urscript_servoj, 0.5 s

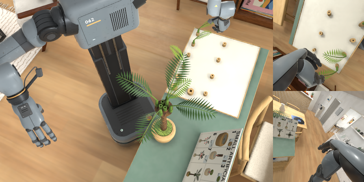R joints -7 73 41 120 -101 92 -163, 425 -360 556, 0 0 -100, 100 0 0, 96, tips 17 -13 122, 29 106 123, 6 107 125, -18 107 121. L joints -20 115 -59 115 71 -27 42, 87 591 178, -77 -3 -64, -59 -35 73, 26, tips 17 -26 123, 25 -68 124, 6 -69 124, -14 -68 121. Torso joints 936. Base. Camera 867 -141 1417, -43 12 -89, 42 90 -8
servoj([-0.1241, 1.2771, 0.7208, 2.0938, -1.7622, 1.6131, -2.8500]) # right
rq_move(0) # right
set_thumb([0.017, -0.013, 0.122]) # right
set_index([0.029, 0.106, 0.123]) # right
set_middle([0.006, 0.107, 0.125]) # right
set_ring([-0.018, 0.107, 0.121]) # right
servoj([-0.3479, 2.0142, -1.0243, 2.0057, 1.2413, -0.4694, 0.7271]) # left
rq_move(185) # left
set_thumb([0.017, -0.026, 0.123]) # left
set_index([0.025, -0.068, 0.124]) # left
set_middle([0.006, -0.069, 0.124]) # left
set_ring([-0.014, -0.068, 0.121]) # left
set_torso([0.936])
set_base([0.000, 0.000, 0.0000])

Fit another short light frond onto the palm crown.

servoj([-0.4069, 1.9203, -1.0787, 1.9434, 1.0320, -0.3971, 0.8651]) # left
rq_move(228) # left
set_thumb([0.018, -0.041, 0.120]) # left
set_index([0.024, -0.059, 0.123]) # left
set_middle([0.006, -0.064, 0.123]) # left
set_ring([-0.015, -0.067, 0.121]) # left
set_base([0.000, 0.000, 0.0003])
